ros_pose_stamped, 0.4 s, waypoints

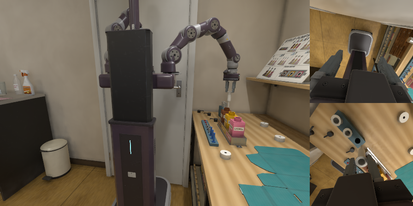R 250 -603 239, 0 0 -100, -50 -87 0, 31. L 295 18 300, 0 0 -100, 0 -100 0, 94. Base. Camera -862 -266 394, 96 19 -23, 19 -98 -1
right_pose: {position: {x: 0.2501, y: -0.6025, z: 0.2387}, orientation: {x: 0.966, y: -0.259, z: 0.001, w: 0.002}}
right_gripper: {position: 0.0314}
left_pose: {position: {x: 0.2949, y: 0.0182, z: 0.2996}, orientation: {x: -1.000, y: 0.000, z: 0.001, w: 0.001}}
left_gripper: {position: 0.0940}
base: {forward: 0.0000, left: 0.0000, turn_left: 0.000}

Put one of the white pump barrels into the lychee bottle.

right_pose: {position: {x: 0.0945, y: -0.5945, z: 0.2900}, orientation: {x: 0.966, y: -0.259, z: 0.000, w: 0.001}}
right_gripper: {position: 0.0198}
left_pose: {position: {x: 0.2939, y: 0.0187, z: 0.2999}, orientation: {x: -1.000, y: 0.000, z: 0.000, w: 0.000}}
base: {forward: 0.0001, left: 0.0000, turn_left: 0.001}
